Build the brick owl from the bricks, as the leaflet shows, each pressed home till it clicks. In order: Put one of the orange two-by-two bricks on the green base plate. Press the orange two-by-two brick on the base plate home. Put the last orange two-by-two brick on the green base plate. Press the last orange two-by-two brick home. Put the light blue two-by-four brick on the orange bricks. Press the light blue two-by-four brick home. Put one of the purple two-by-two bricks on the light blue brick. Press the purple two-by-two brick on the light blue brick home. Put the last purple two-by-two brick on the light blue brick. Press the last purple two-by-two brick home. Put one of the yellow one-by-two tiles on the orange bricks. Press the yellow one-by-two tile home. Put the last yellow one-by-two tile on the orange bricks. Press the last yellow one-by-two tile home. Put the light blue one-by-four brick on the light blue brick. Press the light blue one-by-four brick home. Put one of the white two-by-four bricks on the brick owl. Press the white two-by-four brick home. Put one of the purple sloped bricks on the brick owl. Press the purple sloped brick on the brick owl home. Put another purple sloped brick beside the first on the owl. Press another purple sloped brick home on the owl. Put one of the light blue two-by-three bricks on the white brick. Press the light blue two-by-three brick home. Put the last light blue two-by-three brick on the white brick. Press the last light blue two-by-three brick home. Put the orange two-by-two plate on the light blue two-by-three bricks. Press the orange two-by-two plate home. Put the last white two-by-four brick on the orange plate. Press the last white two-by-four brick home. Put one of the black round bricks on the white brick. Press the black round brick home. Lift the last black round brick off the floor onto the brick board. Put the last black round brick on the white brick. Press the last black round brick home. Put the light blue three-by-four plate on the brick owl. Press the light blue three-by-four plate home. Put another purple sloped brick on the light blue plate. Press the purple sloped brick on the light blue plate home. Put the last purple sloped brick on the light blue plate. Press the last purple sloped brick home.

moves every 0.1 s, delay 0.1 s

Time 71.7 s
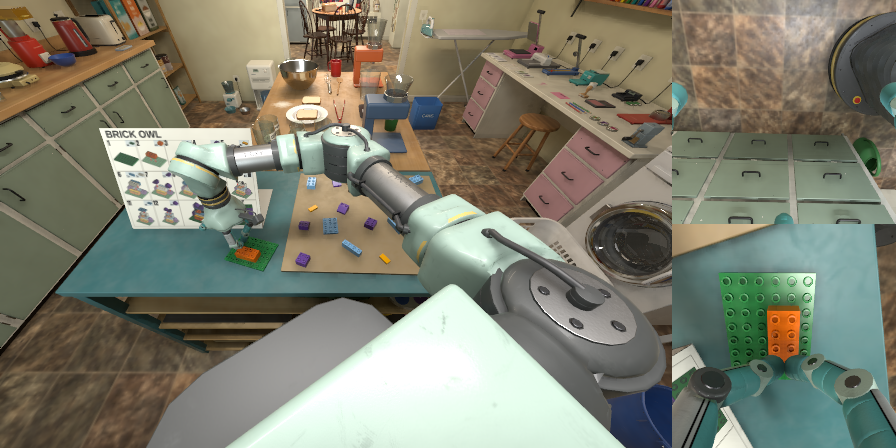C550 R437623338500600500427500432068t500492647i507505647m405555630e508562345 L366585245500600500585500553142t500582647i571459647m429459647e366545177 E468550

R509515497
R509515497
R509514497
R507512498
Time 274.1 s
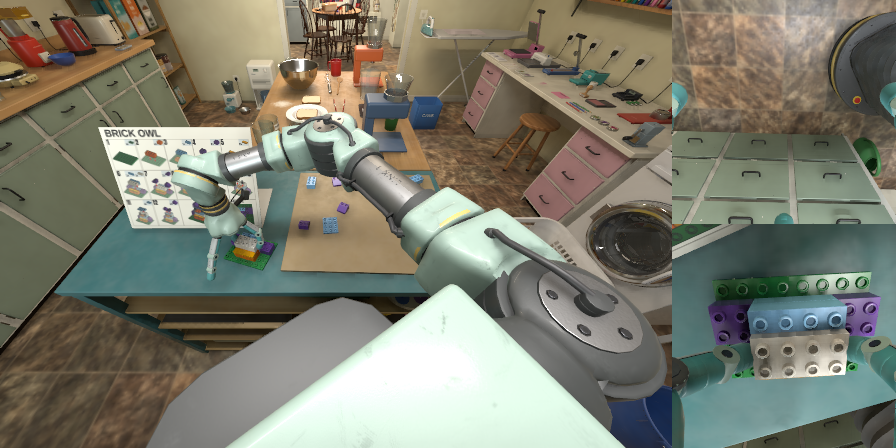C550 R432632339503600498564497423111t500470645i541531647m405555630e500557342 L365586245500600500585500553142t500582647i571459647m429459647e365547177 E468550

R501502500
hold
R501501499
R502501499
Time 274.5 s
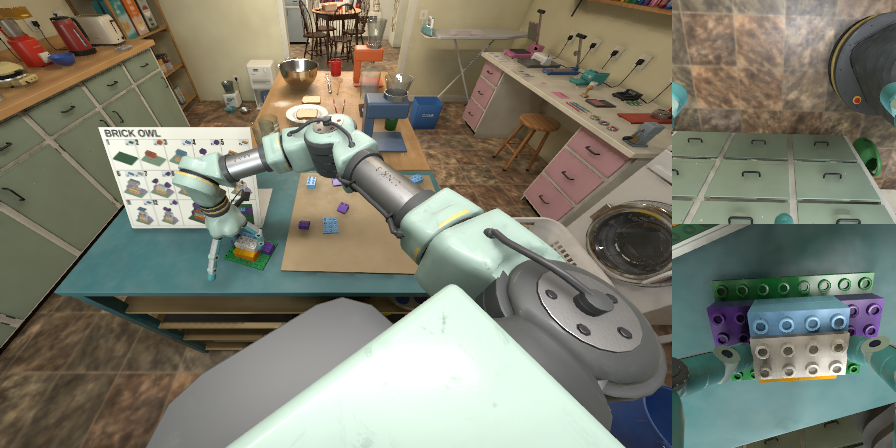C550 R432633339503600498564497423111t500470645i541531647m405555629e499558342 L365586245500600500585500553142t500582647i571459647m429459647e365547177 E468550

hold
R502501499
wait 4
R502500499500500500500
R502499499
hold
hold
hold
Rt500480502i510506500
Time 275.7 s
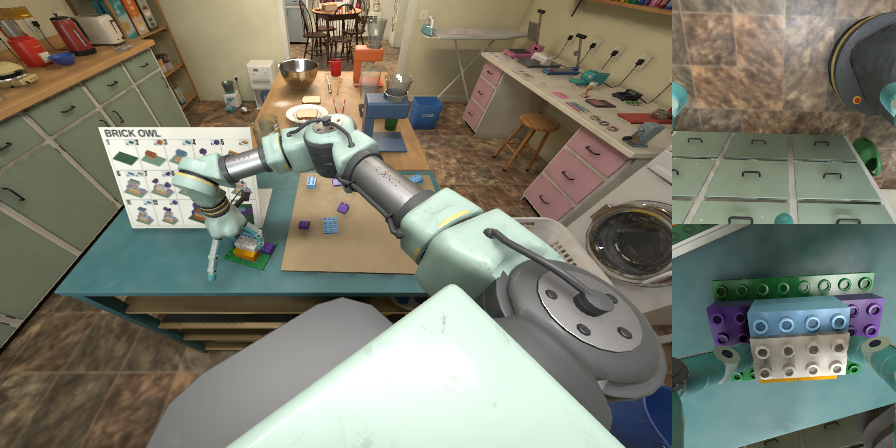C550 R432633339503600499564497423111t500470645i541531647m405555629e499558342 L365586245500600500585500553142t500582647i571459647m429459647e365547177 E468550

Rt500477502i514508499
Rt500478501i515509498
Rt500480499i507501499
Rt500491500i499495500
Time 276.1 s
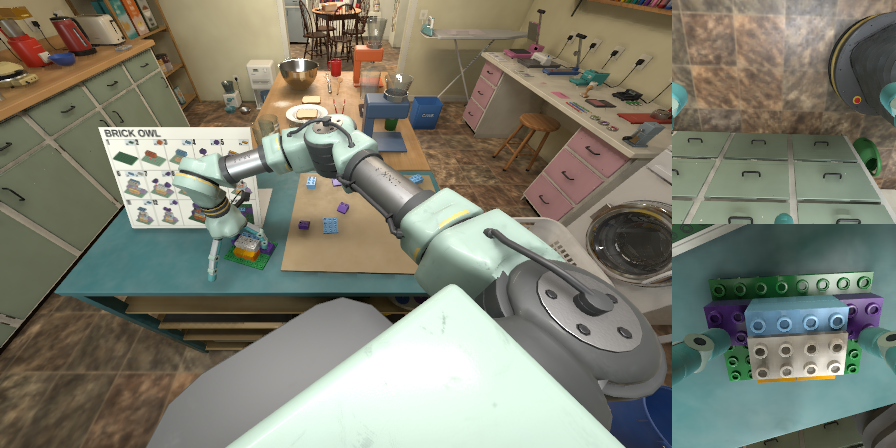C550 R432633339503600499564497423139t500444646i555538647m405555630e499558342 L365586245500600500585500553142t500582647i571459647m429459647e365547177 E468550

Rt500497500i497493500
Rt500502500i497495500
Rt500504500i499497500
Rt500504499i500498500
hold
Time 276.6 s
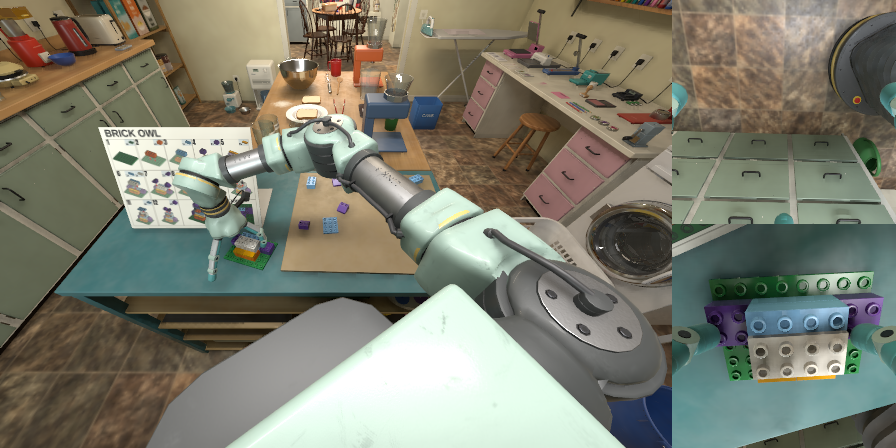C550 R432633339503600499564497423134t500444645i552530647m405555630e499558342 L365586245500600500585500553142t500582647i571459647m429459647e365547177 E468550

hold
Rt500501500
hold
Rt500500501
R501498500t500499500
R501494500t500499500
R501490500
R502485499
R502484499
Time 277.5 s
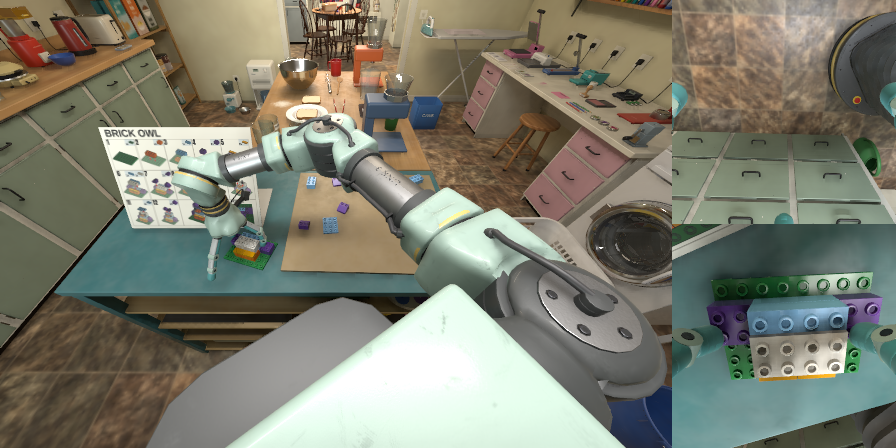C550 R432632339503600499564497423135t500444646i552530647m405555629e499556342 L365586245500600500585500553142t500582647i571459647m429459647e365547177 E468550

R505485501501498501500
R508487504501497502500
R512490505501496502500
R513492506501496503500
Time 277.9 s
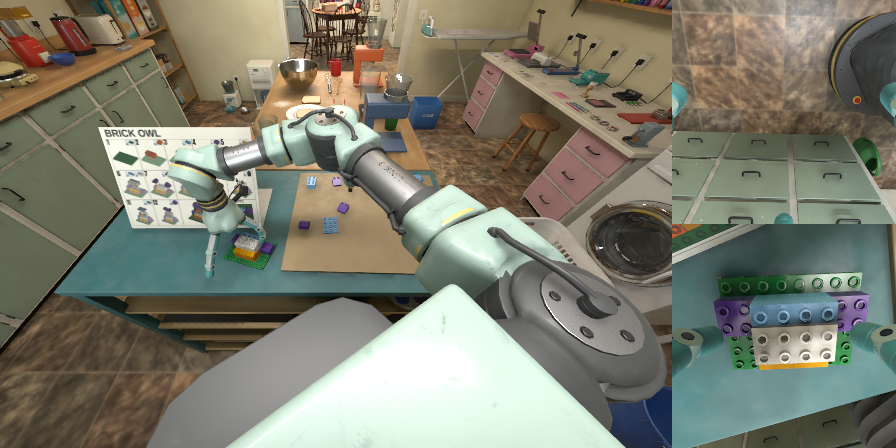C550 R433628339502600499565498424135t500444646i552530647m405555630e502554344 L365586244500600500585500553142t500582647i571459647m429459647e365547177 E468550

R510494504
hold
hold
hold
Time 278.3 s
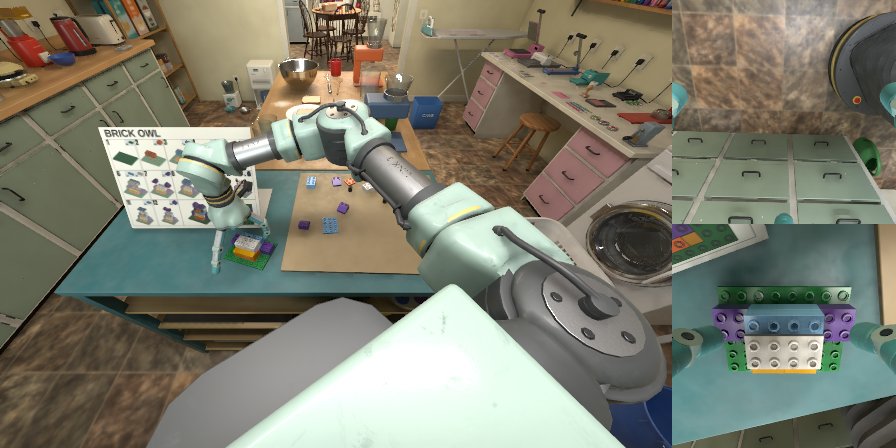C550 R436626341500600500568500426135t500444646i552530647m405555629e505553345 L365586245500600500585500553142t500582647i571459647m429459647e364547177 E468550

R502499499
hold
hold
hold
Rt500507499i492495500
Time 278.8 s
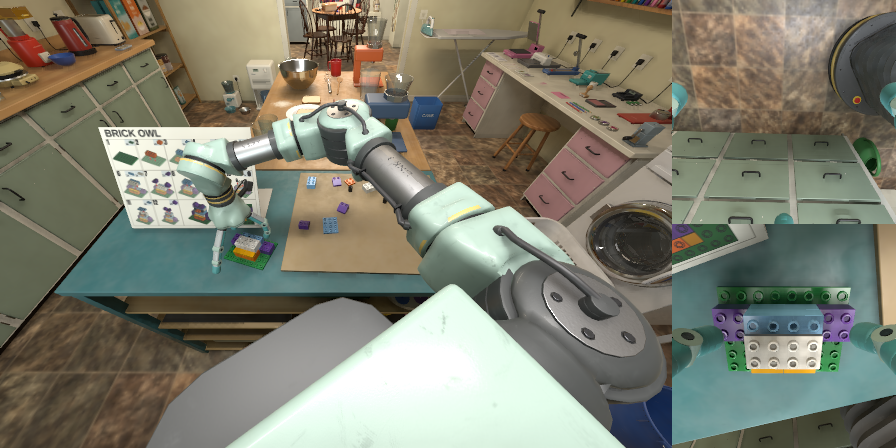C550 R436626341500600500568500426135t500444646i552530647m405555630e505553345 L365586245500600500585500553142t500582647i571459647m429459647e365547177 E468550

Rt500522499i486491500
Rt500514503i494497503
Rt500509504i494497503
Rt500510503i494497503
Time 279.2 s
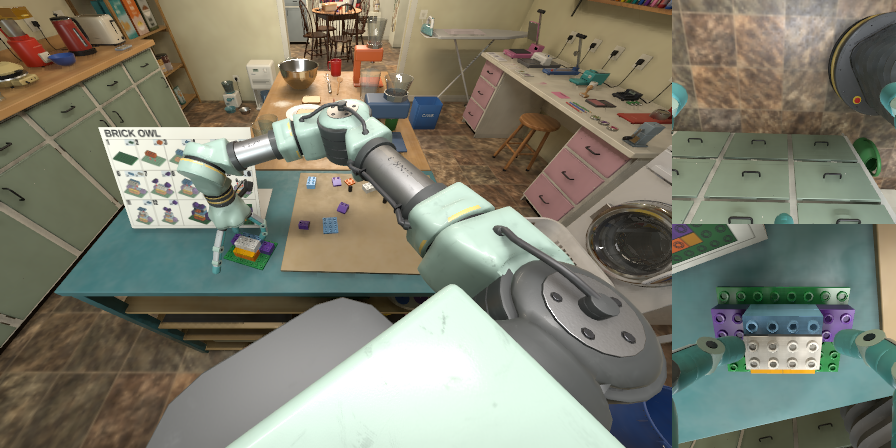C550 R436626341500600500568500426116t500460648i543525649m405555630e505553345 L364586245500600500585500553142t500582647i571459647m429459647e365547177 E468550

Rt500512501i493496502
Rt500513501i492495502
Rt500513500i491494501
Rt500514499i490494500
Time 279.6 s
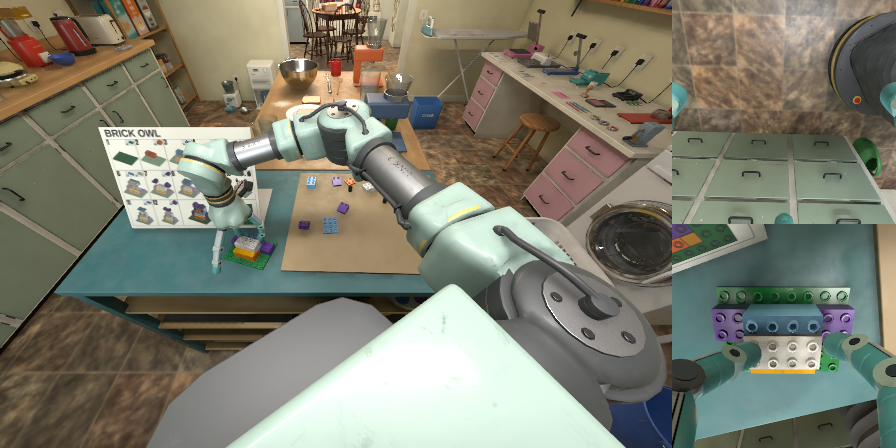C550 R436626341500600500568500426098t500476650i533519651m405555630e505553345 L365586245500600500585500553142t500582647i571459647m429459647e365547177 E468550

Rt500515497i489494499
Rt500511497i489494498
Ri489494498
Ri489494498
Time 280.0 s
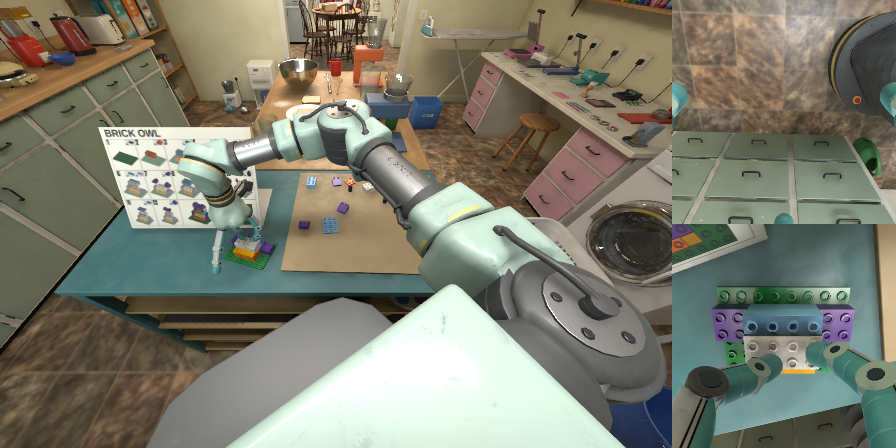C550 R436626341500600500568500426078t500491647i520512650m405555629e505553345 L365586245500600500585500553142t500582647i571459647m429459647e365547177 E468550

Ri490494498
Ri490494497
R501500500
R501501501
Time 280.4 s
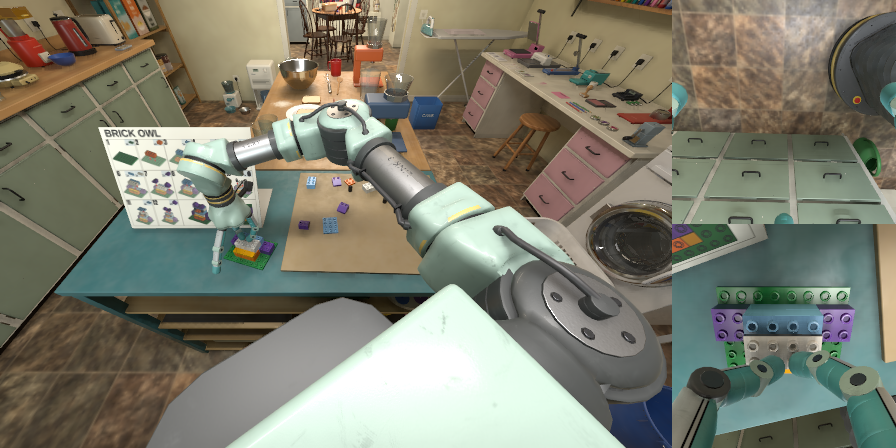C550 R436626341500600500568500426069t500492646i509505647m405555629e505553345 L365586245500600500585500553142t500582647i571459647m429459647e365547177 E468550

hold
hold
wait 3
R501500500
R501502500
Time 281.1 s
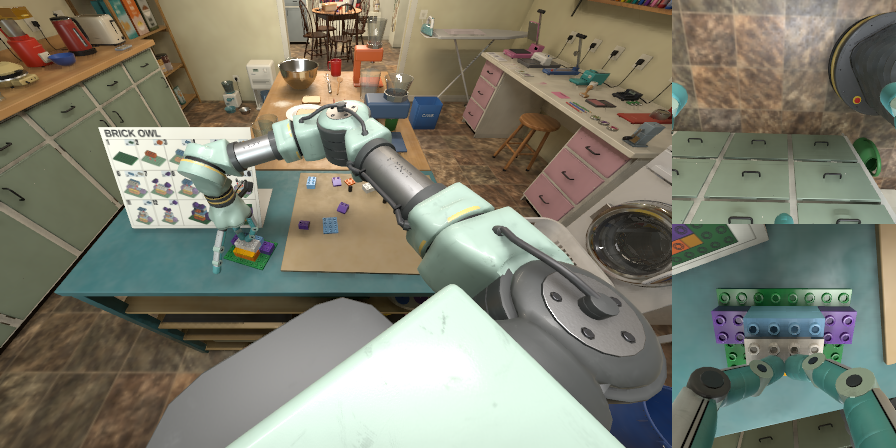C550 R436627341500600500568500426068t500492646i508505647m405555630e505553345 L365586245500600500585500553142t500582647i571459647m429459647e365547177 E468550

R501504500
R502504499
R502504499
R502504499
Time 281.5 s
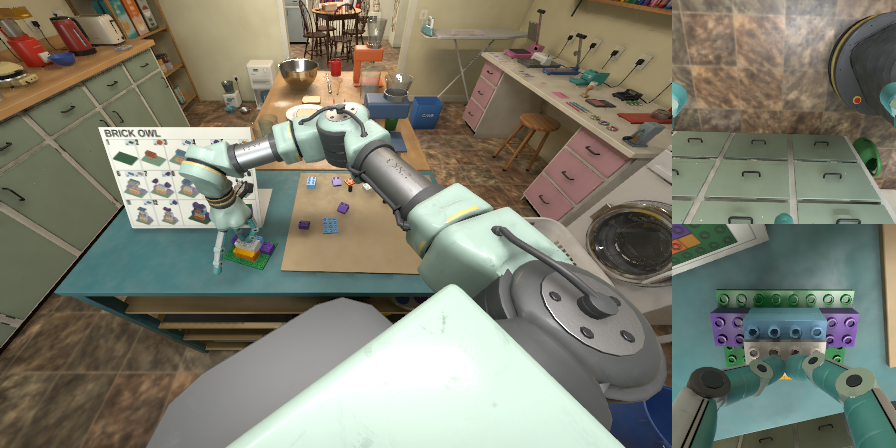C550 R435628341500600500568500426068t500492646i508504647m405555629e505554345 L365586245500600500585500553142t500582647i571459647m429459647e365547177 E468550

R502506499i498499500
R502507499t500500501i497499500
R502509499t500499502
R503511498t500498503i499500500
R503513498t500496503
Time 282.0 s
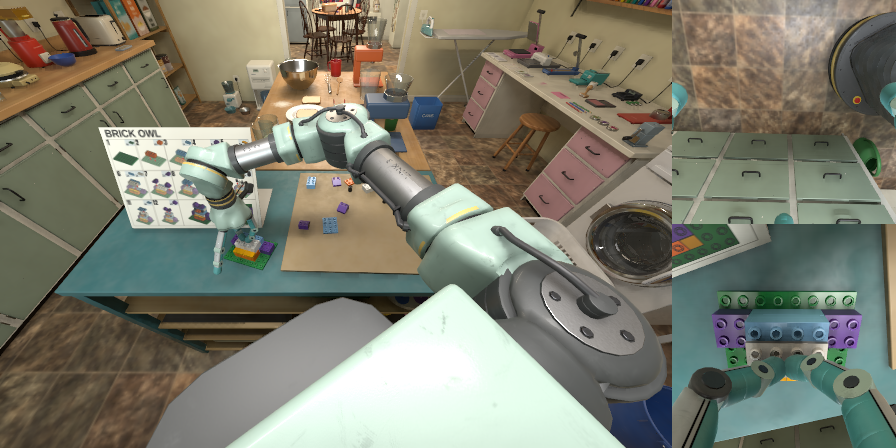C550 R435629342499600501568501426067t500494646i507504647m405555630e504555345 L364586245500600500585500553142t500582647i571459647m429459647e364547177 E468550

R504513497t500495503i500500499
R504515497t500493503i500499499
R503515497t500492503
Rt500490503
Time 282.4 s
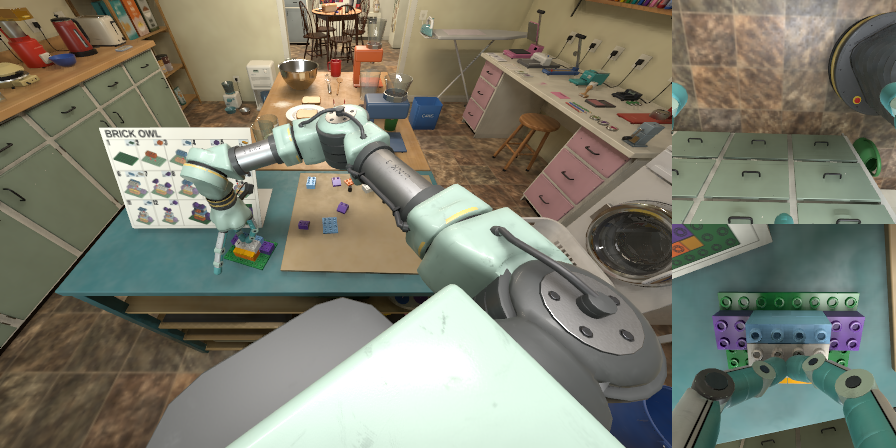C550 R435629342499600501568502426067t500494646i507505647m405555629e504555345 L364586245500600500585500553142t500582647i571459647m429459647e364547178 E468550

R504515497t500489503
Rt500488504
Rt500488506i501499501
R503513498t500491507i502499502
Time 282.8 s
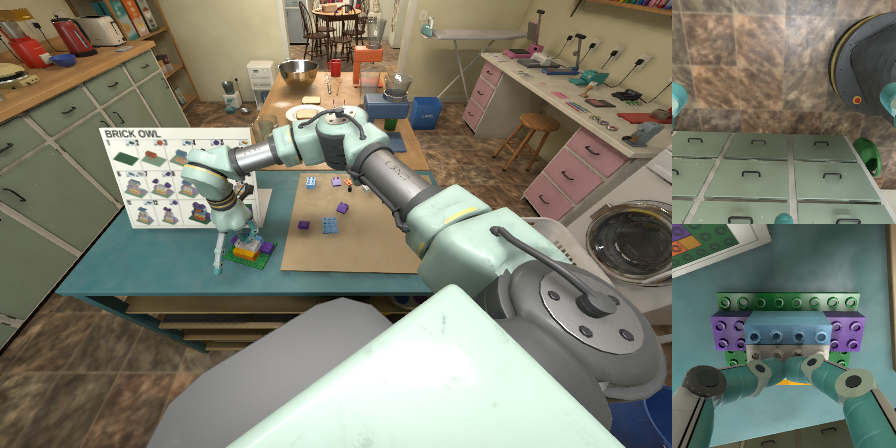C550 R434630342499600501568502426067t500493644i506504646m405555629e504556346 L364586245500600500585500553142t500582647i571459647m429459647e364547178 E468550

Rt500496505
Rt500499505
Ri501499500
Rt500496505
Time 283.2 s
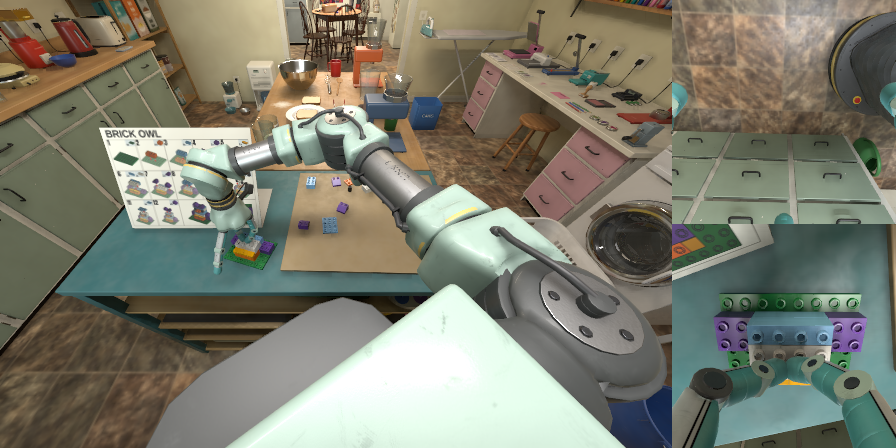C550 R434629343498600502568502426065t500496645i506506647m405555630e504555346 L364586245500600500585500553142t500582647i571459647m429459647e364547178 E468550

Rt500493504
Rt500490504
R505512495t500487504
R505509496t500485503
R504505497t500484504
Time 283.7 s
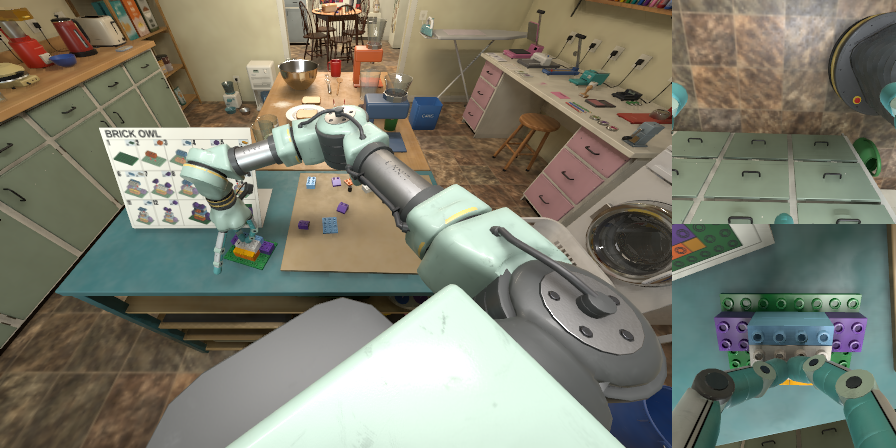C550 R434630342499600502568502426066t500494645i507505647m405555630e504555345 L364586245500600500585500553142t500582647i571459647m429459647e364547178 E468550

R503501498
R502498499t500489506i501501501
R502495500t500495506i501502501
R502493500t500503503i500503500
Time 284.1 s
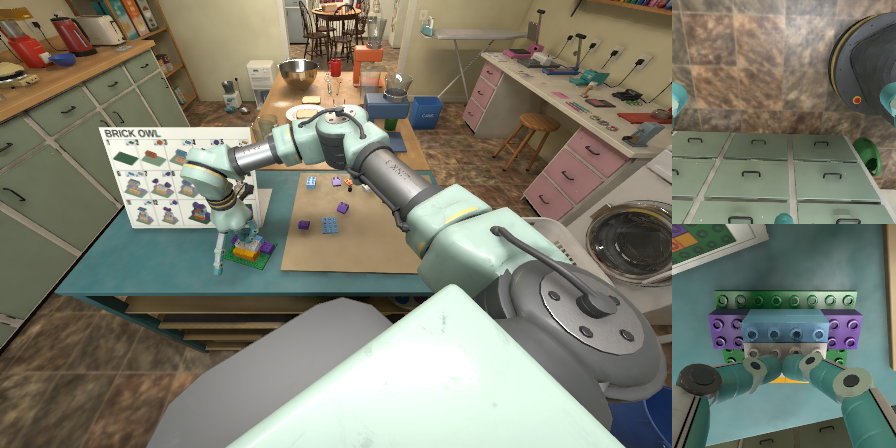C550 R435629341500600500568501426070t500488646i507503647m405555630e504555345 L364586245500600500585500553142t500582647i571459647m429459647e364547178 E468550

R502491499t500507502
R502486497t500511498i500501500
R501481494t500503498i500499500
R500478492t500498498
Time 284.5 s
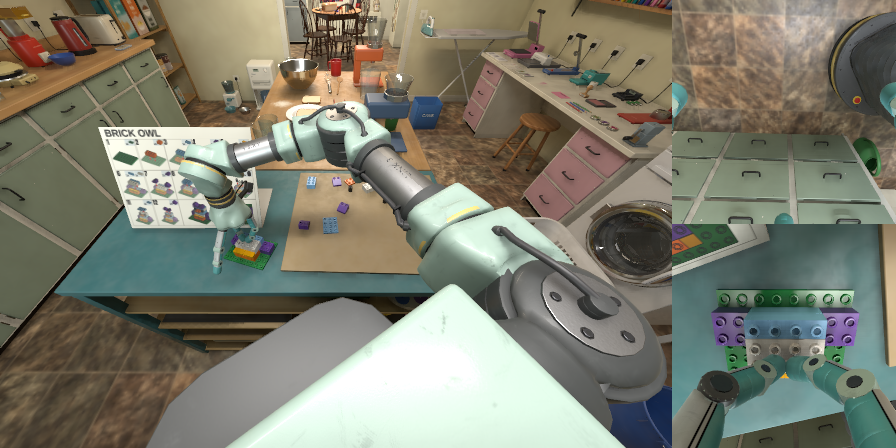C550 R435627341500600500568500426067t500495648i507507647m405555630e505552345 L365586245500600500585500553142t500582647i571459647m429459647e365547177 E468550

R499477491
R499478491
R499479492
R500484494
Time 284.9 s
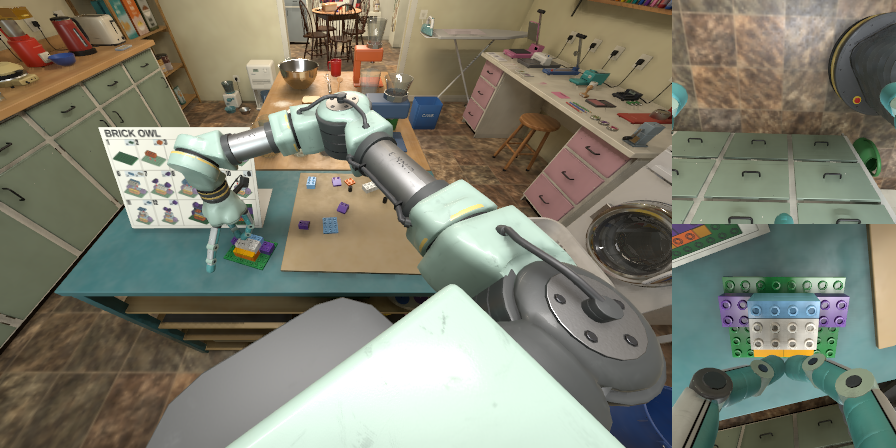C550 R435620338500600500568500426068t500492647i507505647m405555629e504548345 L364586244500600500585500553142t500582647i571459647m429459647e364547177 E468550

hold
R501495498
hold
hold
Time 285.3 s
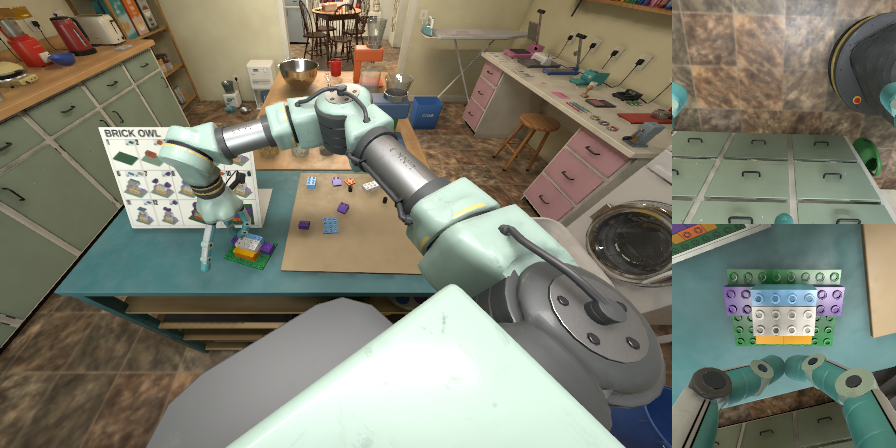C550 R434617337500600500568500426068t500492647i507505647m405555629e504547345 L365586245500600500585500553142t500582647i571459647m429459647e365547177 E468550

hold
Rt500491499i507503500m497501497
Rt500492499
Rt500492499i507504500
Rt500489500i506504499m499501499
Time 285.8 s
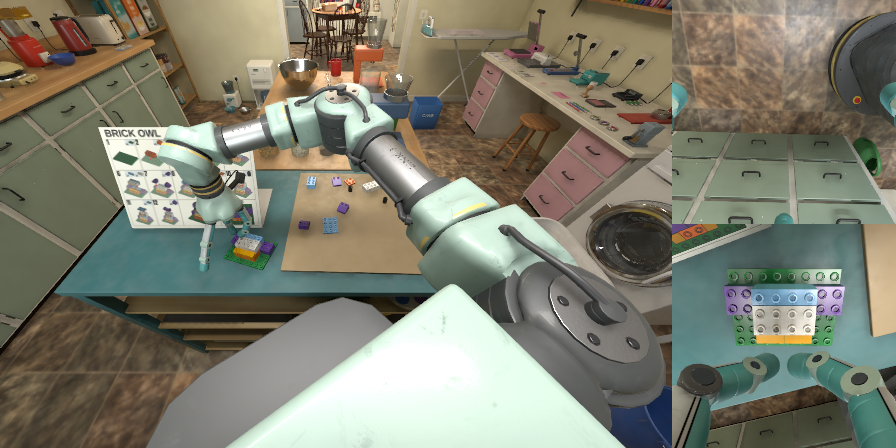C550 R434617337500600500568500426078t500485646i513507647m403556627e504547344 L365586245500600500585500553142t500582647i571459647m429459647e365547177 E468550

Rt500487500i506504499
Rt500486501i508504500
Rt500490501i509505501
Ri510506501
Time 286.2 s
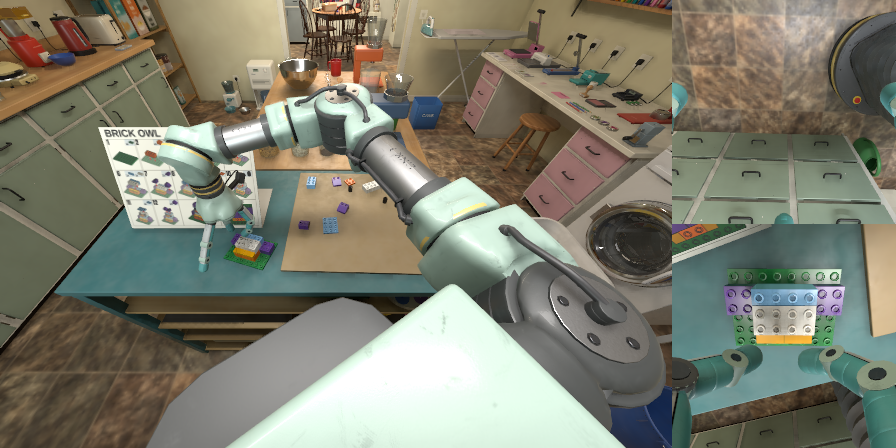C550 R434617337500600500568500426095t500469646i520512646m402557626e504547344 L365586245500600500585500553142t500582647i571459647m429459647e365547177 E468550

Rt500498500
hold
Ri502501500
hold
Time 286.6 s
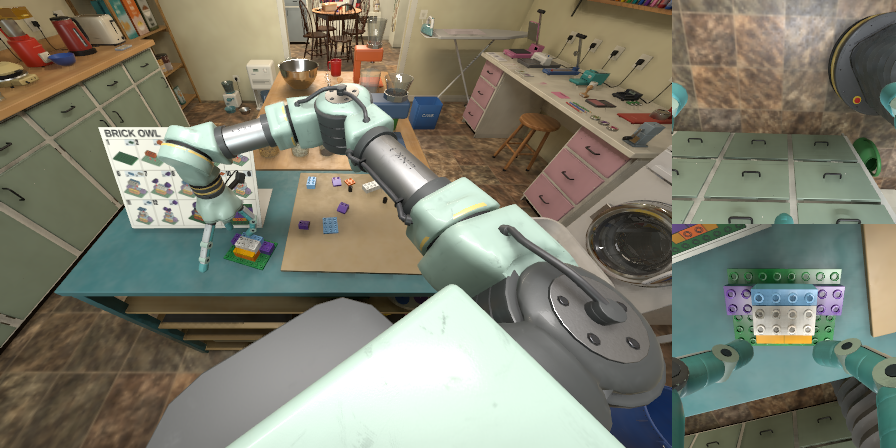C550 R434617337500600500568500426104t500466647i529517647m402557626e504547344 L365586245500600500585500553142t500582647i571459647m429459647e365547177 E468550

hold
R508499503500494500500
R514499507500487500500
R521499510500481500500
R524499512500477500500
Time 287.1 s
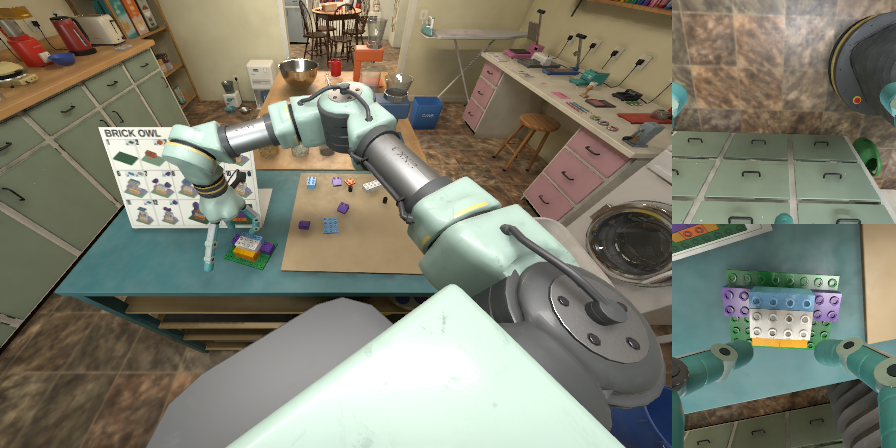C550 R437617339500600500575500434104t500466647i529517647m402557626e507546346 L365586245500600500585500553142t500582647i571459647m429459647e365547177 E468550

R526499513500476500500
R526499514500475500500
R526499513500475500500
R526499513500475500500
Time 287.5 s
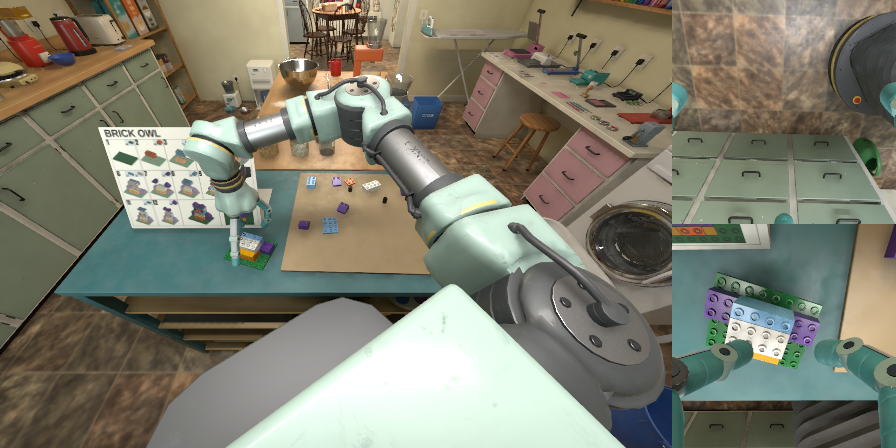C550 R445617343500600500590500456104t500466647i529517647m402557626e514544348 L364586245500600500585500553142t500582647i571459647m429459647e364547177 E468550

R526499513500476500500
R526499513500476500500
R525499513500476500500
R525499513500475500500
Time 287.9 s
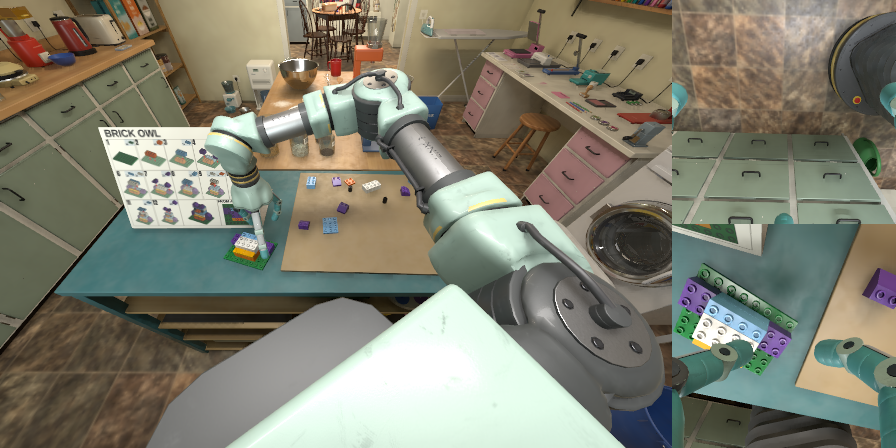C550 R452617347500600500598500481104t500466647i529517647m402557626e522543350 L364586244500600500585500553142t500582647i571459647m429459647e364547177 E468550

R526499512500475500500
R526500512500475500500
R526499513500476500500
R526500513500476500500
